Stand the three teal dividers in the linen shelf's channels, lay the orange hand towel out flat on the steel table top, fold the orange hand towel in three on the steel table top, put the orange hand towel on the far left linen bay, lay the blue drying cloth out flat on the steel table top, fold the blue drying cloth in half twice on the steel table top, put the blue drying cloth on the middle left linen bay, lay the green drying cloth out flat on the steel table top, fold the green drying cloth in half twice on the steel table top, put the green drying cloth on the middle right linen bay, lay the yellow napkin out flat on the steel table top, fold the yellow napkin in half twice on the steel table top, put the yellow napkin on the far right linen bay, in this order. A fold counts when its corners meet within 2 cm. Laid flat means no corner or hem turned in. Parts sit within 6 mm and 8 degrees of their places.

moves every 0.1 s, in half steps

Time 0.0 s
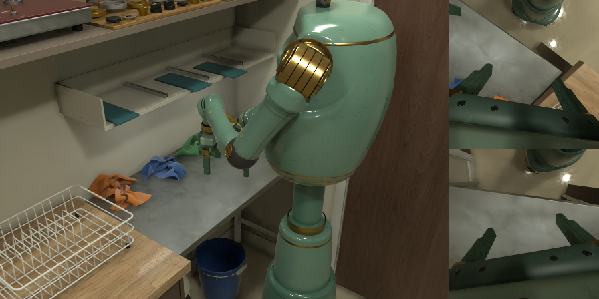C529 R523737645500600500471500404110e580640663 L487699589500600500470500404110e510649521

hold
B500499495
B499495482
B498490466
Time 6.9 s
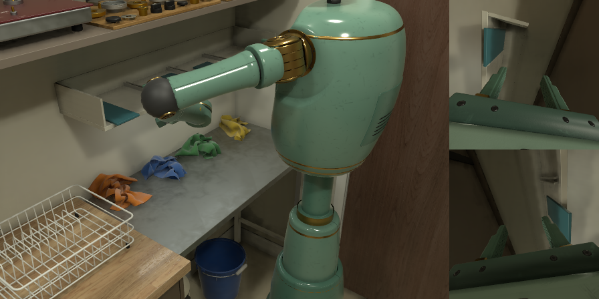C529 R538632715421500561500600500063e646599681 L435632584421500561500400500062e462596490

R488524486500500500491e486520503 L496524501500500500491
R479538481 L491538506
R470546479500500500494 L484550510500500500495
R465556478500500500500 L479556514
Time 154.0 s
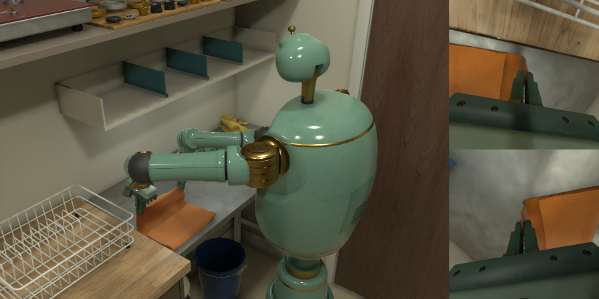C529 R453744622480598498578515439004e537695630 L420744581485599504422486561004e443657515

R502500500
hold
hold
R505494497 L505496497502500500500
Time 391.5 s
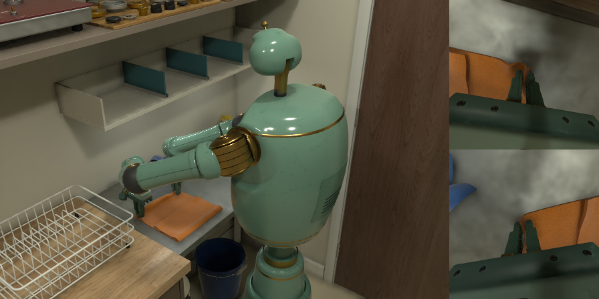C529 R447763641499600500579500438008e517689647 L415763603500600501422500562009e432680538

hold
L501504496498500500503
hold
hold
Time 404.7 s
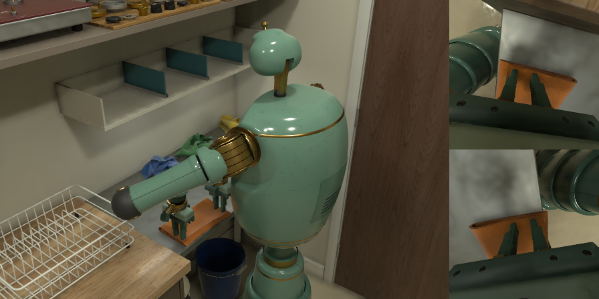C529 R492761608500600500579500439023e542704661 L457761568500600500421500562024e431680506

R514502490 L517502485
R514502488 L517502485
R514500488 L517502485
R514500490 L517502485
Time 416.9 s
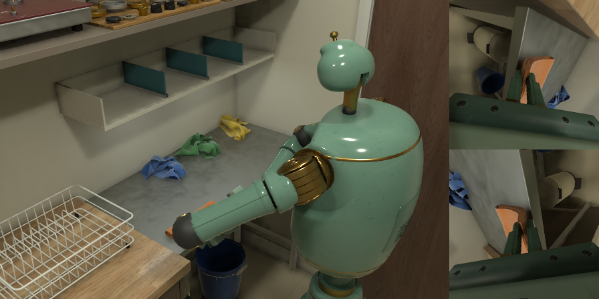C529 R498758601445571543556570456011e573692627 L468758562445571543444430544011e475684480

hold
R500498500500500500496 L500500500500500500497
R500498500500500500493 L500500500500500500493
hold
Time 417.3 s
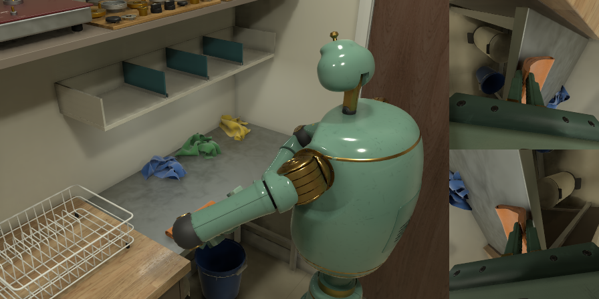C529 R498758601445571543556570456009e573692627 L468758562445571543444430544008e475684479

hold
hold
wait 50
R499488502 L497486503
R493472506 L492472508
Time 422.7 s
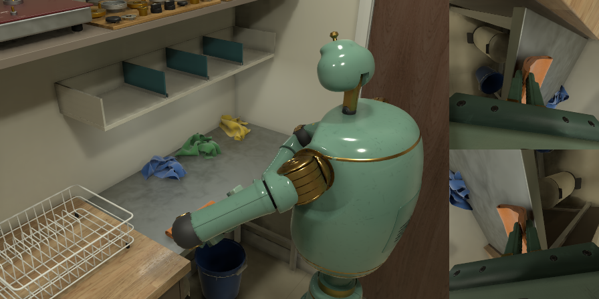C529 R498756601445571543556570456009e573691628 L468756562445571543444430544008e475683479

R486456512e491474515 L486456512
R483444515e490466519 L483442513
R482430517500500502500e493462520 L479432514500500502500
R480422518 L477426516
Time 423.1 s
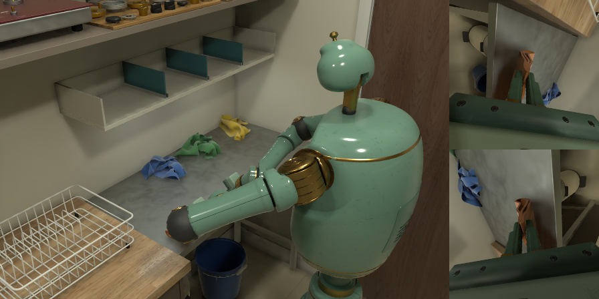C529 R494743604444571543556571456009e572685631 L464743565444571544445429544008e472677479

R477418516503500503500 L478422520503500503500
R475418517505500503500 L476420521503498505500
R479420514505500505500 L477420514503498505500e487460499
R484420508505500505500e490460511 L482416511505500505500e488456495
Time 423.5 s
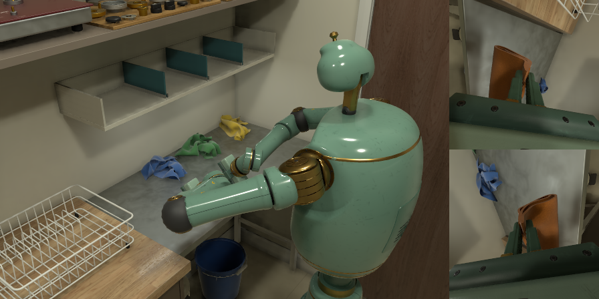C529 R489726608442568545554573458009e570677635 L459726569442568545446427542008e469669478

R490420501506500507500e489462507 L489414505506500507500
R494418493506500507500e489466505 L493412498506500507500
R496418491506500507500e488468503 L496416493506500509500
R492416492506502509500e487466499 L494418491506500509500
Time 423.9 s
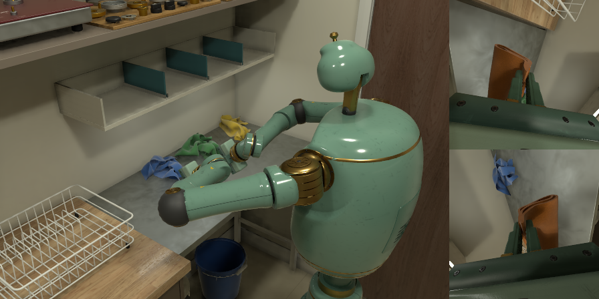C529 R487708606439563548550578462009e568669636 L457708568439563548451422538008e468661475

R492414492506502509500e485462498 L494414491506500509500
R494414491506500509500 L496414491506500509500
R494414491506500507500 L496416493506500507500
R492414494506500507500 L496416493504500507500
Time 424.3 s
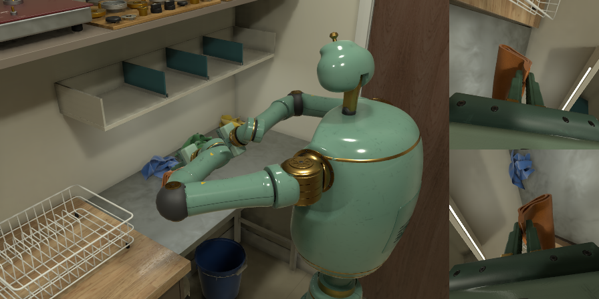C529 R486689605435558550545582465009e565661635 L456689566436557551455418535008e468654470

R495416495506500507500 L496418493504500507500
R495414495506500507500 L496418493506500507500
R496414493506500507500 L496416493506500507500e503464487
R498412492506500507500 L496414491506498507500e505460488
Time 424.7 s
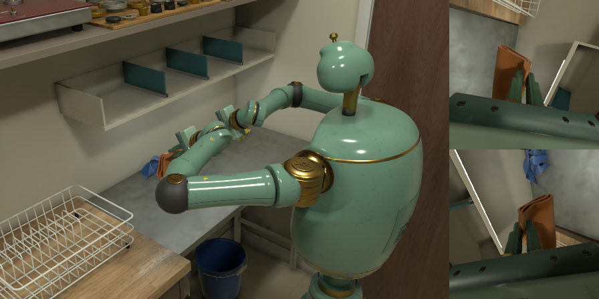C529 R485673604433553552542585468009e563652634 L455673565433553553459415533008e469647468

R499416494506502507500 L496416491503498505500
R500416494506502507500 L498416492504500507500
R500422492506500507500 L500420492506500507500
R496416491504500507500 L498414492506500507500
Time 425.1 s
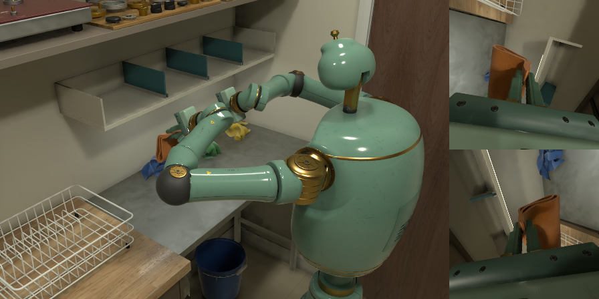C529 R484653602430547554537588471009e562640632 L455653563430547554463412529008e470639466

R496416491504500507500 L499414494506500507500
R500416494506500507500 L499414494506500507500
R500414494506500507500 L500414494506500507500
R500416492506500507500 L500416492504500507500
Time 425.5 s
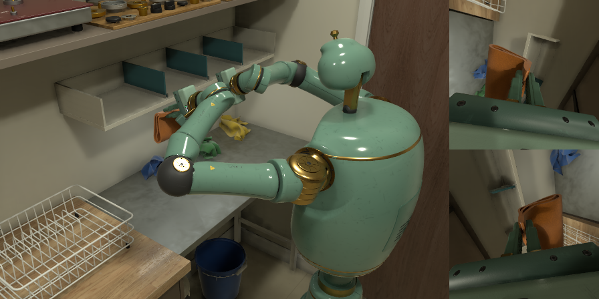C529 R484635600428542556533591474009e561630629 L454635562428542556467409526008e471633465

R498422492505500505500 L500424494503500505500
R497428495503500505500e497472482 L499430494505500505500
R499444496503500505500 L499446494503500505500e510476498
R501462498 L499462496503500503500e508480498
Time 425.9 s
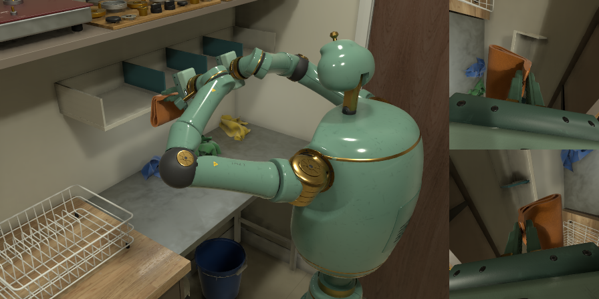C529 R483622599427539557531592476009e561623625 L454623560427539557470408524008e473627465

R502476500 L501478498
L502494500
R500500500500500502500
hold
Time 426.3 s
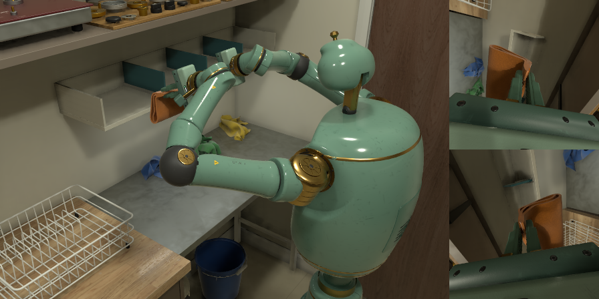C529 R483619599427538557530593477009e561622625 L454620560427538557470407523008e473626465

hold
hold
hold
hold
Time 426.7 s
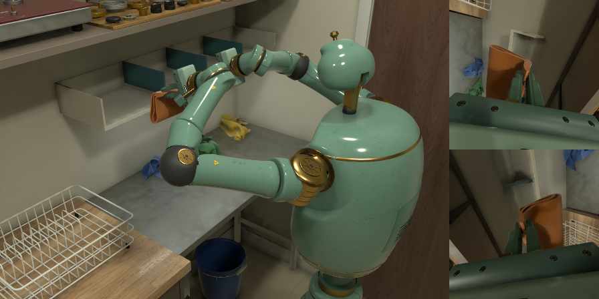C529 R483619599427538557530593477009e561622625 L454620560427538557470407523008e473626465

hold
B501500500
B504500500
B507500500
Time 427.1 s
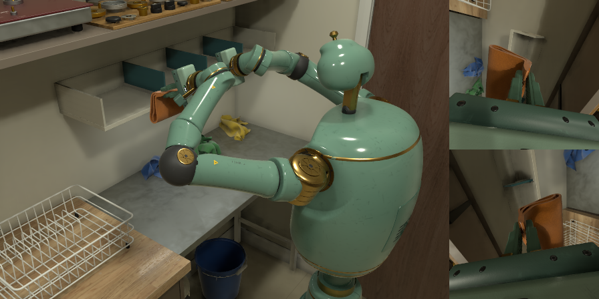C529 R483619600427538557530593477009e561622625 L453620561427538557470407523008e472626465

B511500500
B514500500
B516499501
B519499501
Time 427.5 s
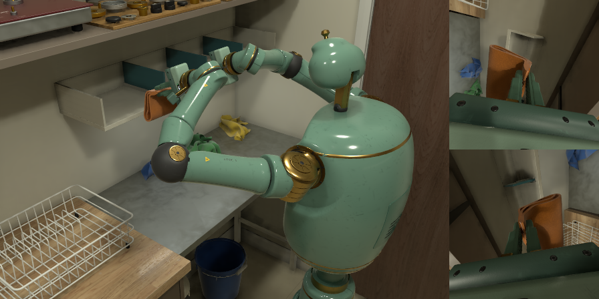C529 R477619604427538557530593477009e556622629 L448620565427538557470407523008e468626469

B521500501
B523500500
B525500500
B527500501
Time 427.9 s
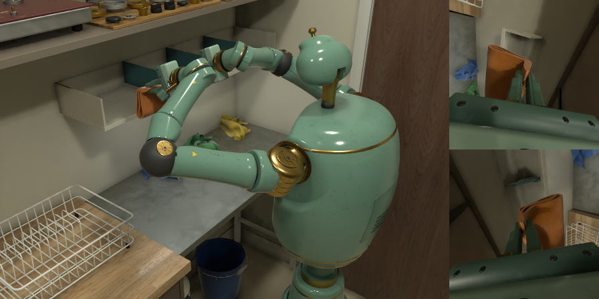C529 R469619610427538557530593477009e548622635 L440620571427538557470407523008e461626475

B528499501
B528499501
B529500501
B528500501
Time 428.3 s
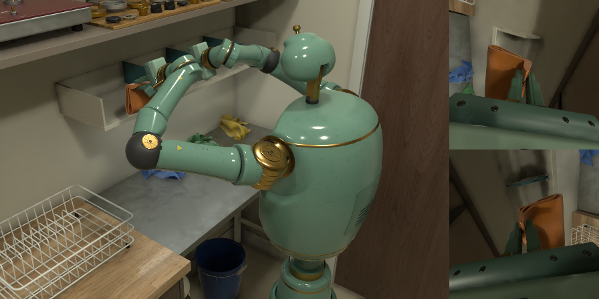C529 R461619617427538557530593477009e538622643 L431620578427538557470407523008e451626482

B528499501
B527499500
B526500500
B525500501
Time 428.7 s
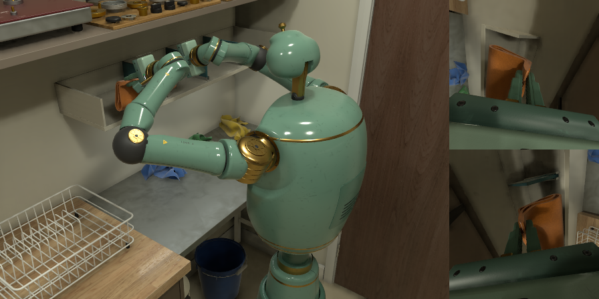C529 R450619625427538556530593477009e529622650 L421620586427538556470407523008e442626490

B523499501
B521499500
B518500500
B516500501
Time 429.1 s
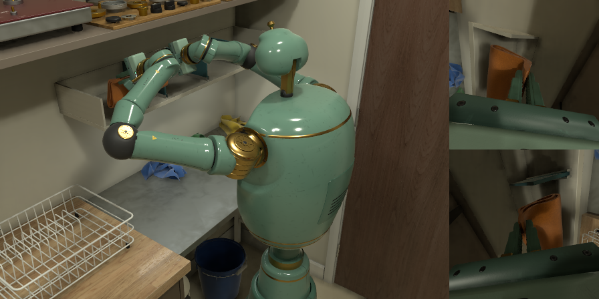C529 R443620630427538556530593477009e522622656 L414620591427538556470407523008e435626495

B513500501
B510500500
R504498499 B507500500
hold
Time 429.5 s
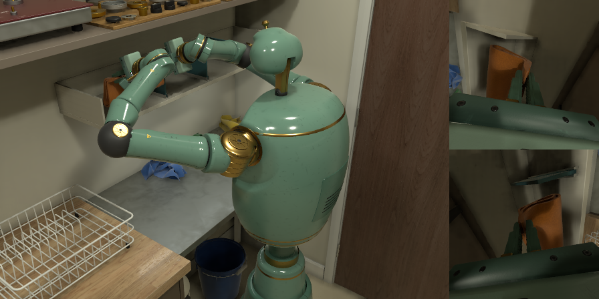C529 R440620633426538556530593477009e518622659 L411620593427538556470407523008e431626498

hold
hold
hold
hold
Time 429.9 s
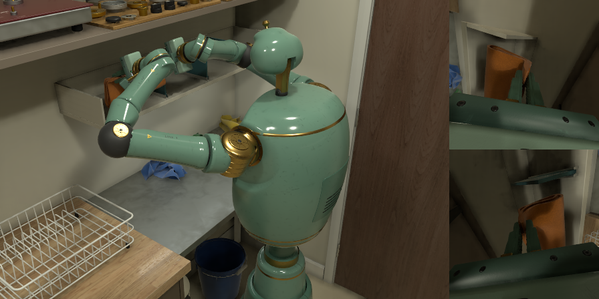C529 R440619632426538556530593477009e518622659 L411620593426538556470407523008e431626498

hold
hold
hold
hold
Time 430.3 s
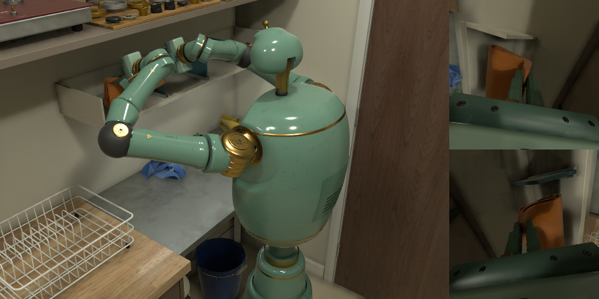C529 R440619632426538556530593477009e518622659 L411620593426538556470407523008e431626498

hold
hold
R495498505 L495500505
R488498511 L488500511
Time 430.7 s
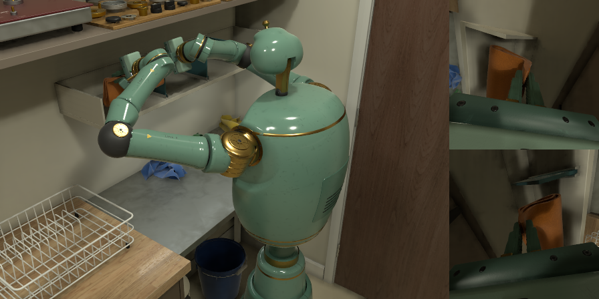C529 R439619633426538556530593477009e518622659 L410620594426538556470407523008e431626498

R482500517 L480500518500500502500
R475500523502500501500 L473498523
R470500526503500503500 L466498527502500501500
R468502529 L464500530
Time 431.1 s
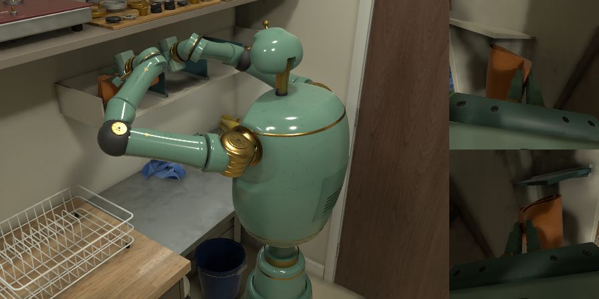C529 R433620638426537557529593478009e517625659 L403620599426537556470407522008e430627502

R468502529 L464500530503502503500
R466502529503500503500 L466500529
R466502529 L466500529
R466500529 L464502530501500504500
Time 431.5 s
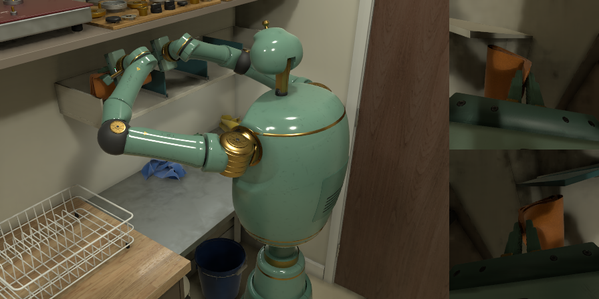C529 R425620645426535557528593478009e515628659 L395620606426536557472407522008e428629507

R466502529501500504500 L464504530
R466506529 L465504532502500501500
R462508530500500500500 L463506532
R460510531500500498500 L461510533500500500500
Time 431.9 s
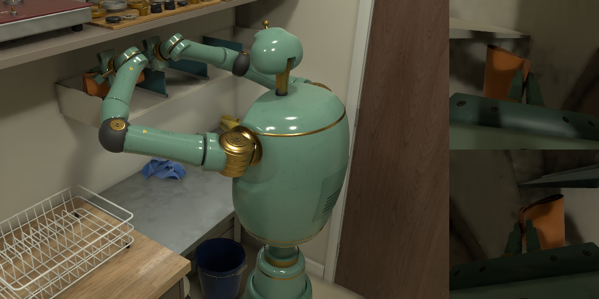C529 R417622651426536558528593478009e514630657 L387622613426535557472406522008e427631514

R462514530500500498500 L462514528498500499500
R468520527498500499500 L467520525497500497500
R481528515495500495500 L482530517496500493500
R495536503491500490500 L495538505493500489500
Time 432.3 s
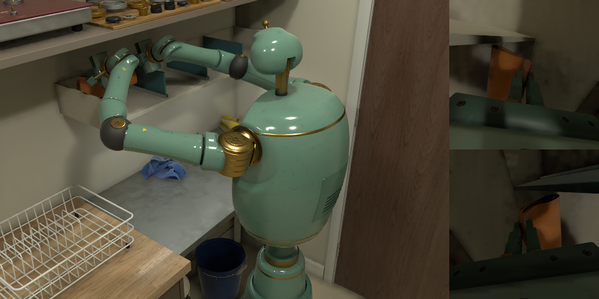C529 R411627656428539557531592476009e512631654 L381627617427539556469408524008e426633519

R503542495491500488500 L505542497491500488500
R510544491491500488500 L510544489489500488500e500498494
R521540484491498490500 L520540482491500490500
R532534479494500491500 L531530478494500491500
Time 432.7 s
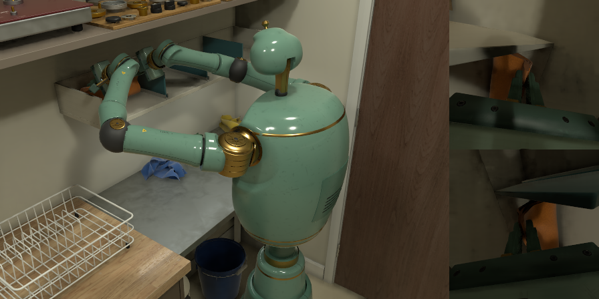C529 R414637654431550553539587470009e511635656 L384637615432550553461413530008e426633518

R535532477497500495500 L534530473
R534532473e511512520 L534530473
R531532476500500500500 L531532476500500502500
R528532478503500503500 L528532478503500503500
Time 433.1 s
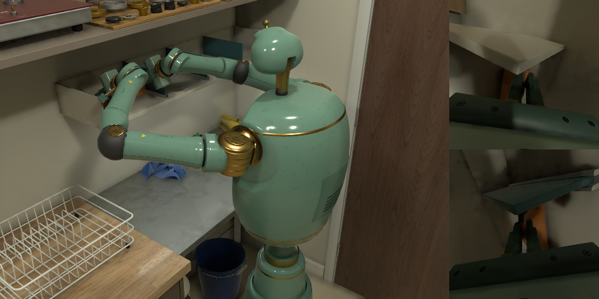C529 R420643649432550553540586469009e514638660 L390643610432550553460414531008e426635511

R526534481506502509500 L526534479506500507500
R524528481509502512500 L524532481509500512500
R521526484509500512500 L520526482510500514500
R519526485511500512500 L519524485510500514500
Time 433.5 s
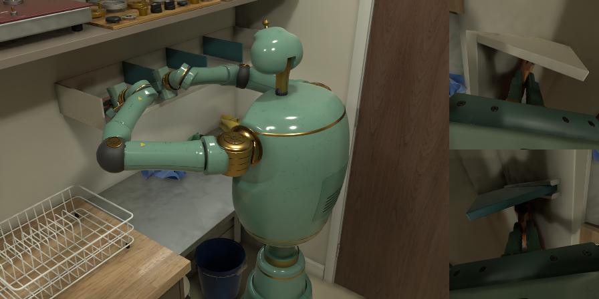C529 R426650645427540556531592475009e516644663 L396650606427540556469408525008e427641505

R515522488509500510500 L516520490509500510500
R511514493506500509500 L511514493506500507500
R505506497 L505506497503500505500
hold
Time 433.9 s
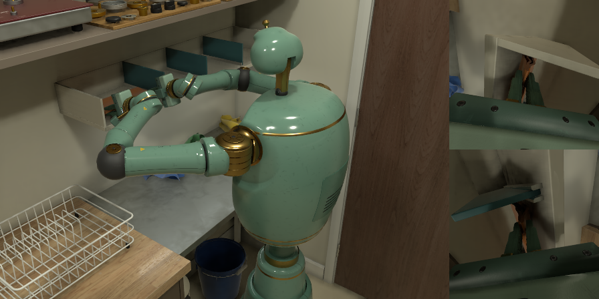C529 R428653643426534557527594479009e516647665 L397653604426534558473406521008e427644502

hold
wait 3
R500498502 L500498502
hold
hold
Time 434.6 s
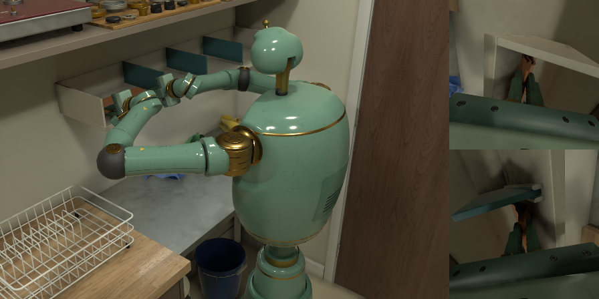C529 R427653644426534558527594479009e516647665 L397653605426534558473406521008e427644502

hold
L501496498500500500504
L501496498500500500516
L500496500
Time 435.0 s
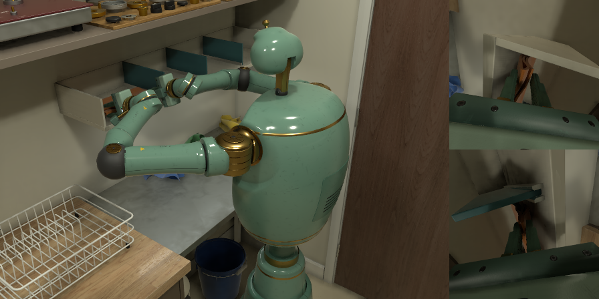C529 R427653644426534558527594479009e516647665 L397653605426534558473406521024e427644502

L500496502500500500512
hold
L502496500
hold
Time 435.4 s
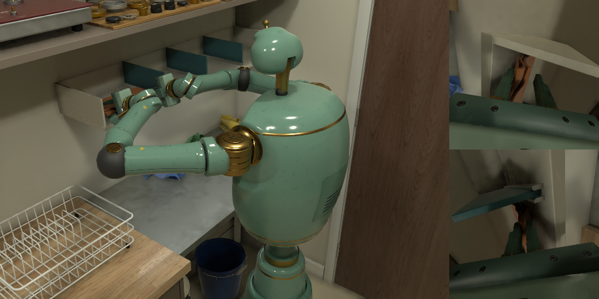C529 R427653644426534558527594479009e516647665 L397652605426534558473406521036e427644502

hold
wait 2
R500500500500500500497 L505500497
R500498500500500500514 L509500494
R501498498500500500505 L512498491
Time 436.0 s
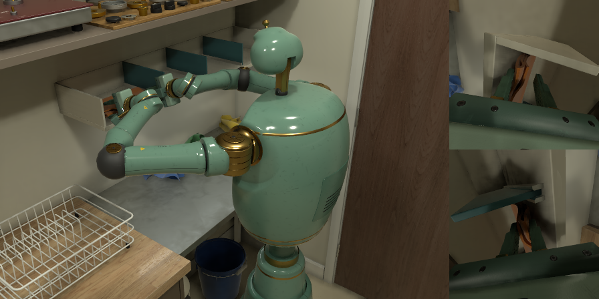C529 R427653644426535558527594479023e516647665 L398652604426534558473406521036e427644502

R501496498500500502504 L517498487
R502496500 L521498484
R502496500500500500508 L522498482
R502496500 L520498482
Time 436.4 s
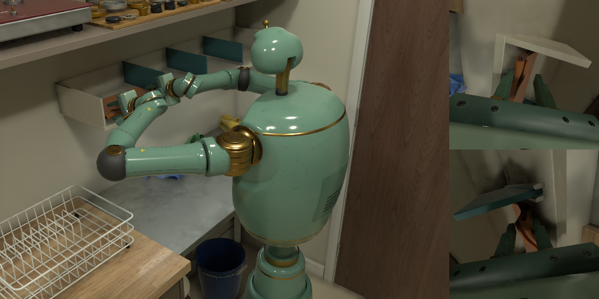C529 R427652644426534557527594479031e516647665 L403652600426534558473406521036e428644499

R502496500500500500504 L519500485
L515500488
L510500491
hold
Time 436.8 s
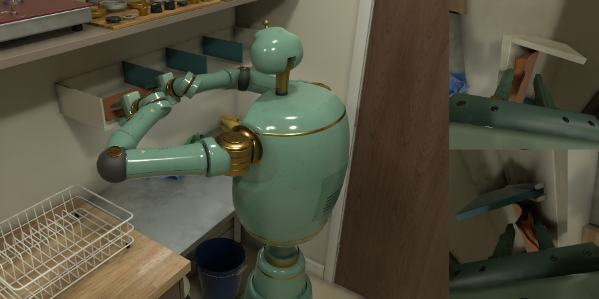C529 R427652644426534557527594479035e516647665 L405652598426534558473406521036e428644497

L502498500
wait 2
R505498497
R509498494
R512500491
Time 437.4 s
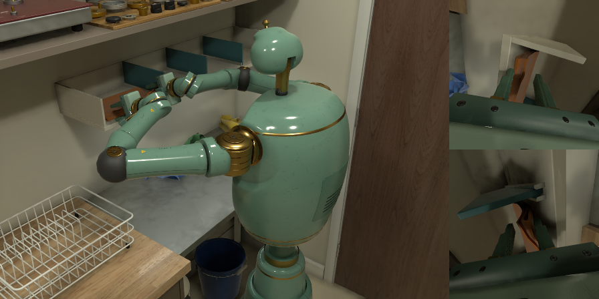C529 R428652643426534558527594479035e516647665 L405652598426534558473406521036e428644497

R517500485
R521498484
R523498484
R521500484
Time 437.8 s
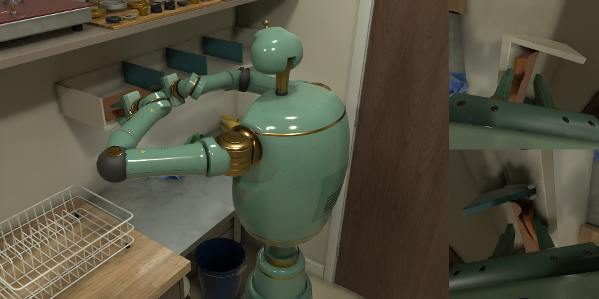C529 R432652640426534557527594479035e516648665 L405652598426534558473406521036e428644497

R519500485
R515500488
R510498491
R505500497
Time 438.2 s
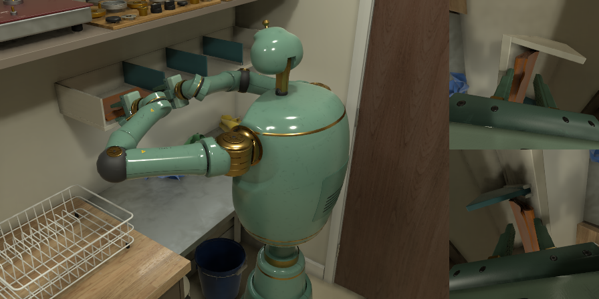C529 R436652637426534557527594479035e516648664 L405652598426534558473406521036e428644497

hold
R502500500
hold
hold
R500490498499500496500 L502492501497500497500
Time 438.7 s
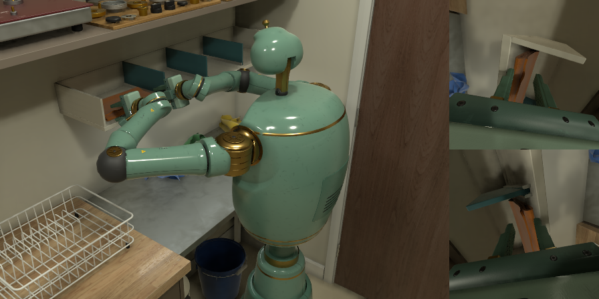C529 R436652637426534557527594479035e516648664 L405652598426534558473406521036e428644497

R499482496497500495500 L505482503496500493500
R496476493494500491500 L506474507494500491500
R492474492491500488500 L504472509491500488500
R486476493488500485500 L502474516488500485500
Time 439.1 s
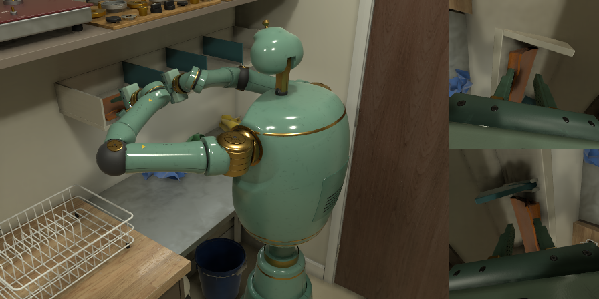C529 R435648636428542556533591475035e514645662 L406647600428542556467409526036e428639501

R481478499485500483500 L499478519485500483500
R476480504485500481500 L492480527485500481500
R471484509485500481500 L488484532485500481500
R466486511485500483500 L484488533485500483500
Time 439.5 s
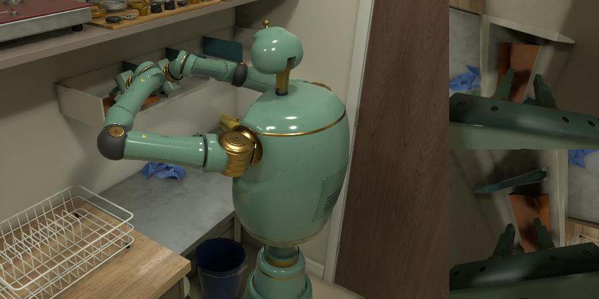C529 R429644637436557551546582465035e511639657 L404643605435558550455418535036e427633510

R467490515488500486500 L481492532488500486500
R472494513491500490500 L482496527491500490500
R479498507494500493500 L489498521494500493500
R488498503 L495498512497500497500
